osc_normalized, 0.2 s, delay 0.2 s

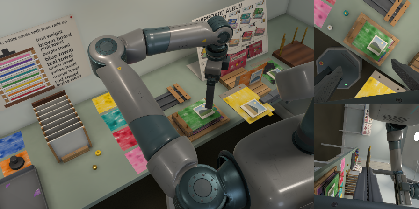R 389 -176 177, -19 98 0, 1 0 100, 1. L 475 -10 214, 0 0 -100, 81 -58 0, 128. Camera -182 380 966, 66 -18 -73, -33 -94 -7

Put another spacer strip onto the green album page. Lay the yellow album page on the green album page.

[-0.002, -0.001, 0.000, 0.000, 0.000, 0.000, 1.00, -0.081, -0.195, -0.016, 0.006, 0.001, -0.380, -1.00]
